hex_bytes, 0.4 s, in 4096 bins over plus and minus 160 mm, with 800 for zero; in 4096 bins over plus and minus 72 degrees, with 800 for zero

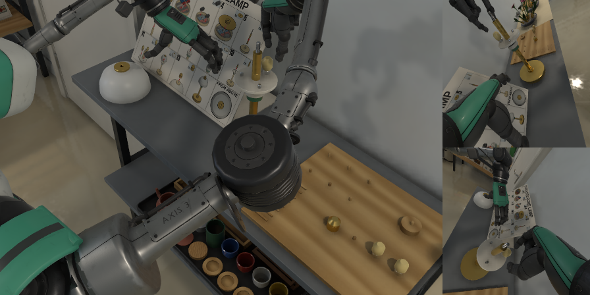R 106 487 761, 1 100 0, -34 0 94, 20, tips 15 22 124, 15 71 126, 6 44 65, -10 41 58, -22 41 53. L -86 617 883, -3 100 -2, -96 -3 29, 96, tips 15 36 106, 21 -130 107, 4 -130 108, -12 -130 105, -30 -123 86. Base. Camera 770, 1 71 71, 100 -1 0

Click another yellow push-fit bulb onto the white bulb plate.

6F84789878027FC90CC1B80080080080080080080080884B8027FE8247F980081E800800800800800800000800800800800800800800800800800800800800800800800800800
